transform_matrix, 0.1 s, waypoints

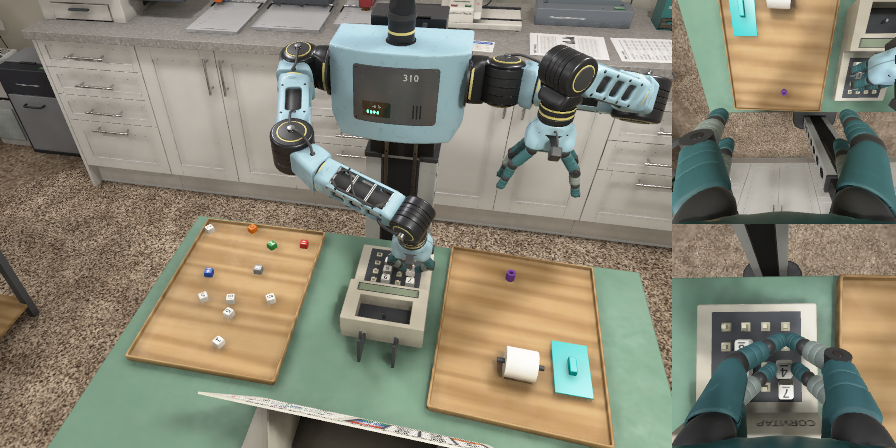R 378 92 63, -42 -1 -91, -1 100 0, 0, tips 19 -3 130, 19 7 131, -19 15 130, -19 -15 130. L 357 314 300, 0 0 -100, 0 -100 0, 112, tips 19 66 131, 19 -66 131, -19 -66 131, -19 66 131. Base. Camera 1225 159 909, -73 -20 -66, -24 97 -4
right matrix: -0.906 -0.011 -0.423 0.378 -0.008 1.000 -0.009 0.092 0.423 -0.005 -0.906 0.063; gripper: 0.000; thumb: 0.019 -0.003 0.130; index: 0.019 0.007 0.131; middle: -0.019 0.015 0.130; ring: -0.019 -0.015 0.130
left matrix: 1.000 0.000 -0.002 0.357 0.000 -1.000 -0.002 0.314 -0.002 0.002 -1.000 0.300; gripper: 0.112; thumb: 0.019 0.066 0.131; index: 0.019 -0.066 0.131; middle: -0.019 -0.066 0.131; ring: -0.019 0.066 0.131
base: 0.000 0.000 0.000

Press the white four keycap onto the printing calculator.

right matrix: -0.906 -0.011 -0.422 0.378 -0.008 1.000 -0.009 0.092 0.422 -0.005 -0.906 0.058; thumb: 0.019 0.006 0.125; index: 0.019 -0.007 0.123; middle: -0.019 0.000 0.125; ring: -0.019 0.000 0.124
left matrix: 1.000 0.000 -0.001 0.357 0.000 -1.000 -0.001 0.313 -0.001 0.001 -1.000 0.300
